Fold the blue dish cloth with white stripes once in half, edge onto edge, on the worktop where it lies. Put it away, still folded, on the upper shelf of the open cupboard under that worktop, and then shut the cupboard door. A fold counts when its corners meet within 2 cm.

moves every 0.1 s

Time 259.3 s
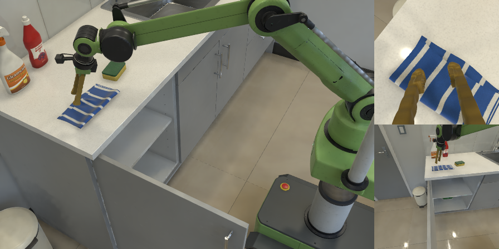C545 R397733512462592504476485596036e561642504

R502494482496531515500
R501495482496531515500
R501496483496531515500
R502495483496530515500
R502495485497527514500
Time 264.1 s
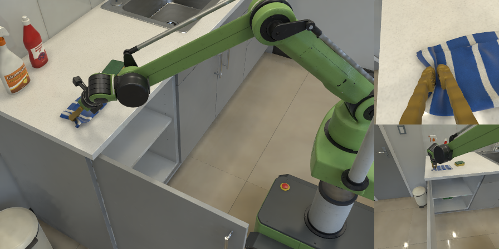C545 R393747504444577530548500588002e561642493

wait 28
R500503501
hold
hold
R499503500
hold
hold
hold
R502489505
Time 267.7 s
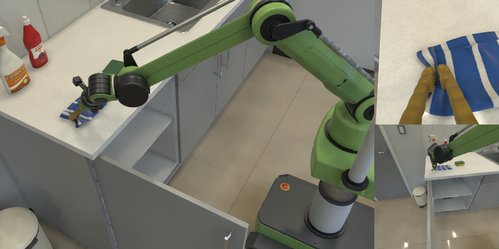C545 R393747504444577530548500588002e561642493

R505474510
R508461514
R510457514
R511456516
R513455519
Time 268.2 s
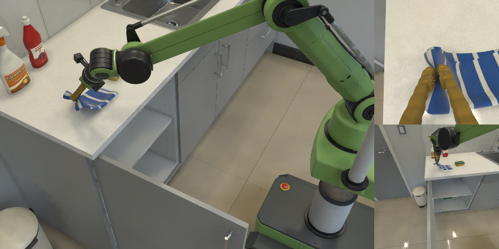C545 R397729511444577530548500588002e570633496

R516454521
R518453523
R522453524
R526457523
R534462518
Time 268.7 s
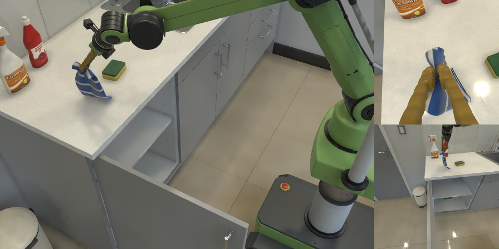C545 R409704524444577530548500588002e584622501

R542469513
R551480506
R555490499
R556496494
R556499492
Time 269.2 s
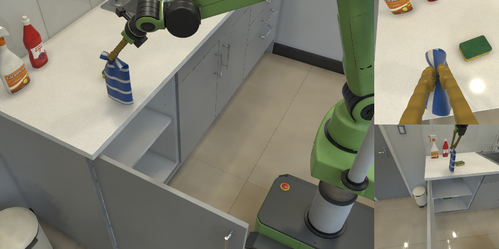C545 R436697526443577530548500588002e609609502

R556501491
R556502491
R556505492
R556509493
R551520495501500500500
